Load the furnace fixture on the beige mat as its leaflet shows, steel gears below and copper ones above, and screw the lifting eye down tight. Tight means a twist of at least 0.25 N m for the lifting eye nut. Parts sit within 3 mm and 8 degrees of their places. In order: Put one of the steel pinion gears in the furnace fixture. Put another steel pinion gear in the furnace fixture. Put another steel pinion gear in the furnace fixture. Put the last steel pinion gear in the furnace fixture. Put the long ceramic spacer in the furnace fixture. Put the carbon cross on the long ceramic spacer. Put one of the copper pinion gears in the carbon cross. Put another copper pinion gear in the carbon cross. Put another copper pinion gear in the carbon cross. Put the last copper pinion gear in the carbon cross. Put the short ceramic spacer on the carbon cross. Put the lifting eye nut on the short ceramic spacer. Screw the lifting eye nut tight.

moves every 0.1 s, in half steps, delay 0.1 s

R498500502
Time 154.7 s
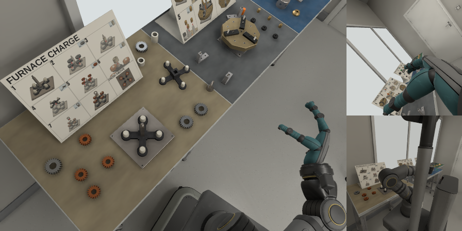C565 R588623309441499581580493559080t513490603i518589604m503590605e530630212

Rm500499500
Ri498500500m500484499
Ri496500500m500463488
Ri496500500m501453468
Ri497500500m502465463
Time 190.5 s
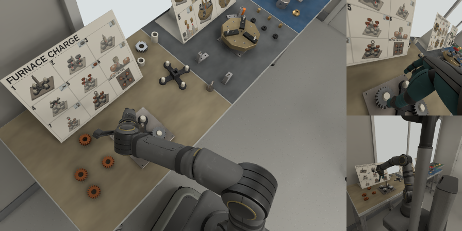C565 R479693328477597505523500597045t512500605i512578605m505537562e550617266

B505470490
B507459486
B509450482
B510443479
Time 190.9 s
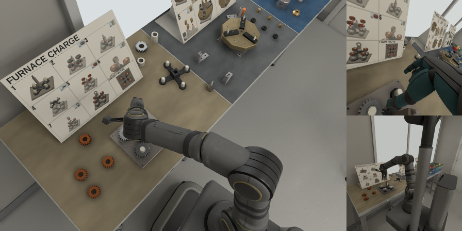C565 R486693341477597506525500597045t512500605i512578605m505537562e556617277

B510438478
B511436478
B511436478
B510438478
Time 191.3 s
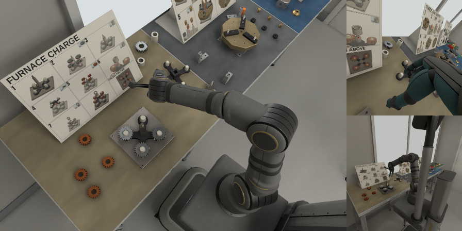C565 R504693371477597507532500595045t512500605i512578605m505537562e569617302

B509443480
B508451483
B507461486
B505472490
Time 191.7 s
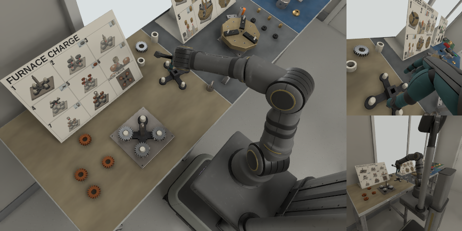C565 R522693398478597508537500593045t512500605i512578605m505537562e583617325

B503484494
hold
hold
hold
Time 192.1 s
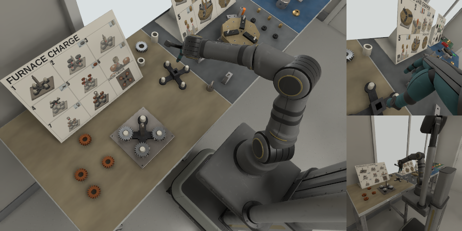C565 R529693406478597509539500592045t512500605i512578605m505537562e588617333

hold
hold
R480500520500492504500t500499500i500502500
R460502541503484508500
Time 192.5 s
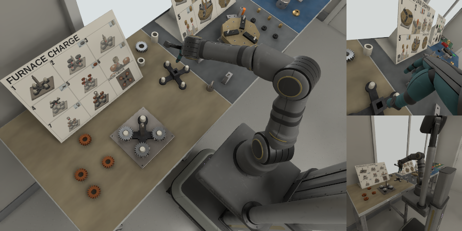C565 R529693406478597509539500592045t512500605i512578605m505537562e588617333

R440512563505474513500t500499500
R430524574506466517500
R426534576506462519500
R428540578504458522500
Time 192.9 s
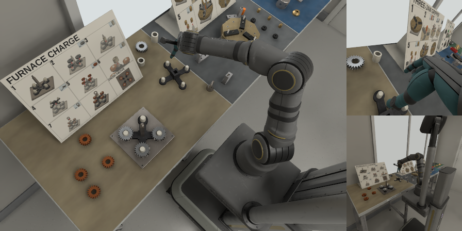C565 R521695413472596508528501596047t512499605i512580605m505537562e587621340

R428544576504458522500
R428546576504458522500
R424550577502458522500
R424556575502460522500
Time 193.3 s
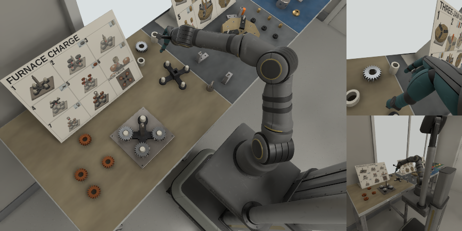C565 R508701424461592501506501600047t512499605i512580605m505537562e585630352

R431558566502468520500
R443556550502478516500
R461540530501486510500
hold
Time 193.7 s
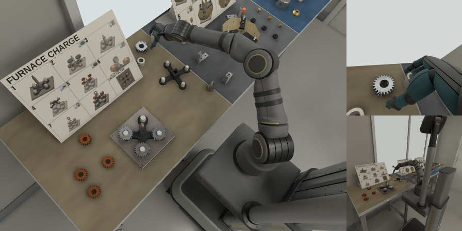C565 R497710434452588493487501599047t512499605i512580605m505537562e583647364

R493508507
hold
hold
hold
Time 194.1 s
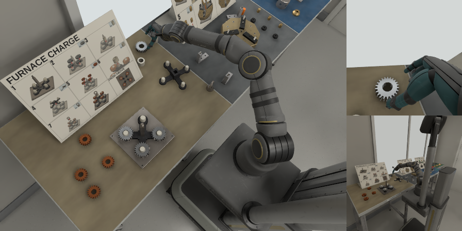C565 R494712436451587492484500599047t512499605i512580605m505537562e582652366

R492514499t500502500i500498500
R482528498t500505501i500494501
R474540497t500502500i500498500
R472544497t500505500i500494500
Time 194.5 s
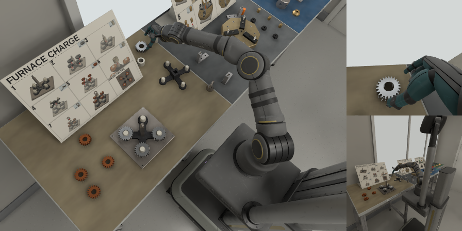C565 R493715436451587492484500599042t512501605i512577606m505537562e581653366

R474544497t501511500i501489500m500500497
R477542496t500498500i500502500m500500501
R484528498m500500501
R490518497i500508499
